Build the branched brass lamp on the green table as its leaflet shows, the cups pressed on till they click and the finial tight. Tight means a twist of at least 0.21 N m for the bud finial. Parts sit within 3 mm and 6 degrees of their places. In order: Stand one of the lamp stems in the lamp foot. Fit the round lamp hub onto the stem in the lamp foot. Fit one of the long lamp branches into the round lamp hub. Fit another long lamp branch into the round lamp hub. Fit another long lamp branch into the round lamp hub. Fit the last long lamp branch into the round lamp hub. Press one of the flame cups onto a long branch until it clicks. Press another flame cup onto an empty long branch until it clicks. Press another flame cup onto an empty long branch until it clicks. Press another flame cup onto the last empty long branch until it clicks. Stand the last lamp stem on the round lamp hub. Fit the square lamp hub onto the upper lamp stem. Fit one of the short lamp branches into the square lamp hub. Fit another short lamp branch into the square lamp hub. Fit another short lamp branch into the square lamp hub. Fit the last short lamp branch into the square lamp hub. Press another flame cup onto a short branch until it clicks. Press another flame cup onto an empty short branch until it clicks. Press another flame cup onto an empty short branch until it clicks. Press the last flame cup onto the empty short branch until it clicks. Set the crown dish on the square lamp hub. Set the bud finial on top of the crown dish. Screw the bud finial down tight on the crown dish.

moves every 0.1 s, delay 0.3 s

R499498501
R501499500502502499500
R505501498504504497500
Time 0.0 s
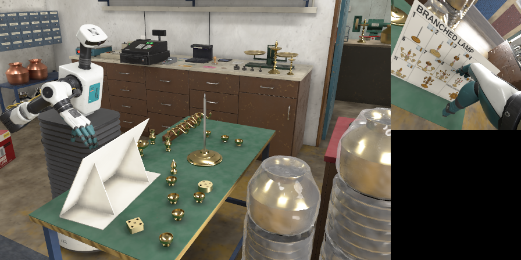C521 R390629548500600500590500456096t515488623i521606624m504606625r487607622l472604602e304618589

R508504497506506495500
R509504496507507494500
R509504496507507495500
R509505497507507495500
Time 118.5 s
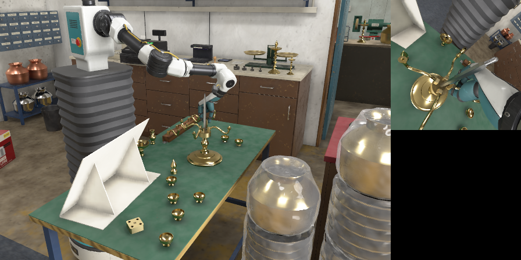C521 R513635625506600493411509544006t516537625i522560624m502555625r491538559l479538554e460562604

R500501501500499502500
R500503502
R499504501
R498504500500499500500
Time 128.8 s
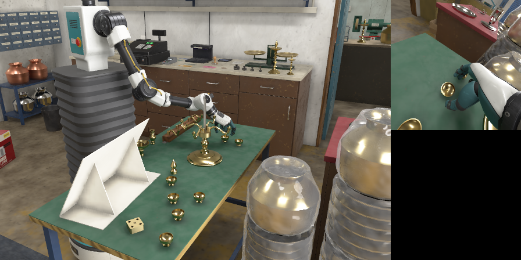C521 R538669670508597525596500470068t515505625i524588625m506589625r490540566l479539560e438600638

hold
hold
hold
Rt500504500i500495500m500495500
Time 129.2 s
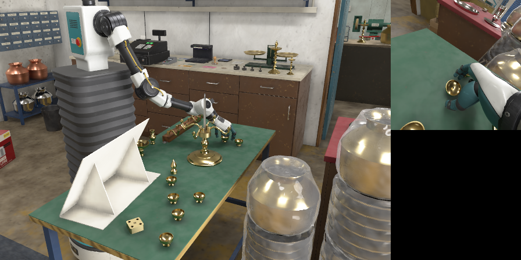C521 R539676672508597525596500470068t515505625i524588625m506589625r490540566l479539560e440600644

R499498501
Rt500504500i500495500m500495500
Rt500504500i500495500m500495500
Rt500504500i500495500m500495500
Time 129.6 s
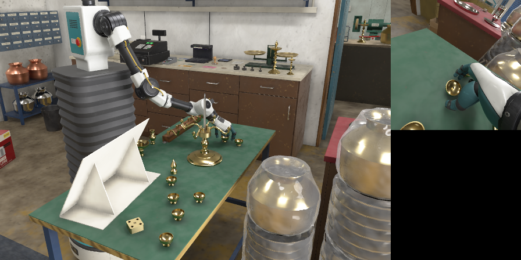C521 R539676672508597525596500470064t515507625i524586625m506586625r490540566l479539560e440600644

Rt500504500i500495500m500495500
Rt500504500i500495500m500495500
Rt500504500i500495500m500495500
Rt500504500i500495500m500495500
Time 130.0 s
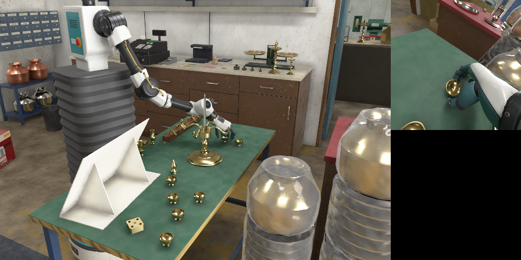C521 R539676672508597525596500470055t515511625i524580625m506581625r490540566l479539560e440600644

Rt500504500i500495500m500495500
Rt500504500i500495500m500495500
Rt499500500i500499500m500495500
Rt500507499i499497499m500498499r500500499
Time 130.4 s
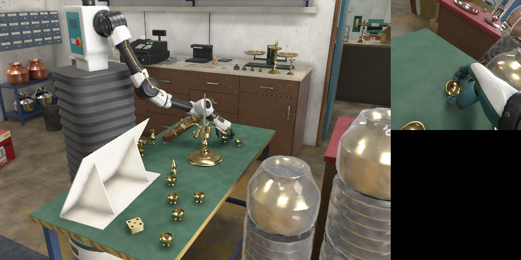C521 R539676672508597525596500470043t515516625i524574625m506574625r490540566l479539560e440600644

R499499500t501516497i499494499m500495498r500500497l500500497
Rt502523495i499491498m500492497l501500497
Rt502521496r500500497
Rt501521496i499488498m500489497r500500497l501501497
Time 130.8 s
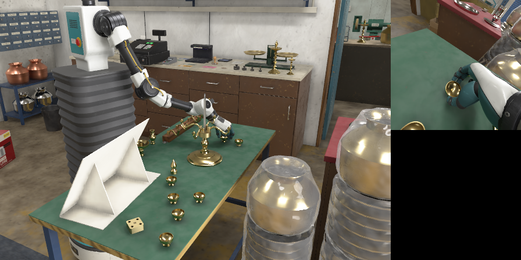C521 R539676672508597525596500470041t515516625i524572625m506572625r490540566l479539559e440600644

hold
R499493500r500500497
R499484500t502521496m500490497r500500497l500500498
R499482501
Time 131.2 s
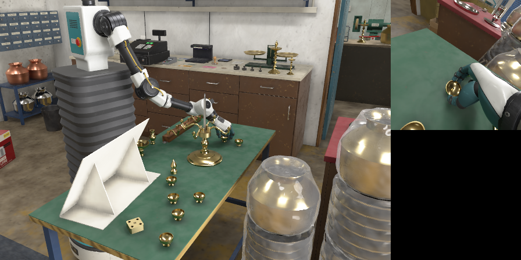C521 R539676672508597525596500470038t515519624i524572625m506572625r490540562l479540555e440600644

R499489501r500501497l500500498
hold
hold
Rr500501499l500501499
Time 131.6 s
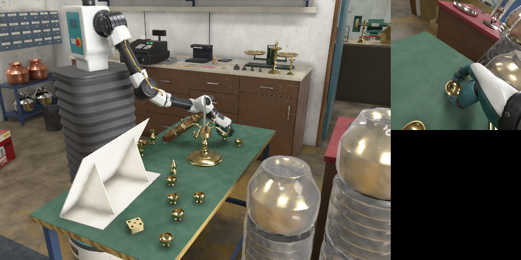C521 R539671672508597525596500470038t515518624i524571626m506571625r490540559l479540553e439600641

hold
R499497501500501500500
R495489503500504500500t503521495r499501499l500501499
R491480505500507500500
R486470505500510500500
R483462504500514500500
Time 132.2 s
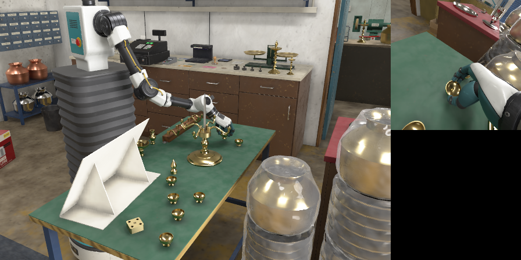C521 R539671672508597525595500470038t515518624i524571626m506571625r490541557l478541551e439600641

R481456499500516500500
R481453494500517500500
R482455487499517500500
R484456479499517500500
